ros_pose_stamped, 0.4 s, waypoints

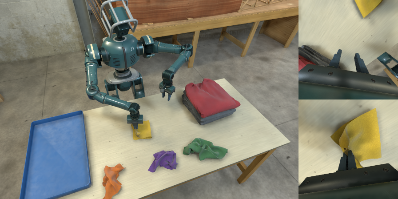R 525 -47 856, 0 0 -100, 34 94 1, 3. L 446 221 1007, -1 0 -100, -87 -49 0, 40. Base. Camera 1319 -226 1938, -67 24 -70, 34 94 0
right_pose: {position: {x: 0.5254, y: -0.0466, z: 0.8564}, orientation: {x: 0.174, y: 0.985, z: 0.002, w: 0.000}}
right_gripper: {position: 0.0030}
left_pose: {position: {x: 0.4465, y: 0.2215, z: 1.0068}, orientation: {x: -0.862, y: 0.507, z: 0.003, w: 0.001}}
left_gripper: {position: 0.0405}
base: {forward: 0.0000, left: 0.0000, turn_left: 0.000}

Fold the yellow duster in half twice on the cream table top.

right_pose: {position: {x: 0.5277, y: -0.0458, z: 0.8474}, orientation: {x: 0.154, y: 0.984, z: 0.093, w: 0.004}}
right_gripper: {position: 0.0000}
left_pose: {position: {x: 0.4468, y: 0.2212, z: 1.0068}, orientation: {x: -0.862, y: 0.507, z: 0.003, w: 0.001}}
base: {forward: 0.0003, left: 0.0000, turn_left: 0.000}
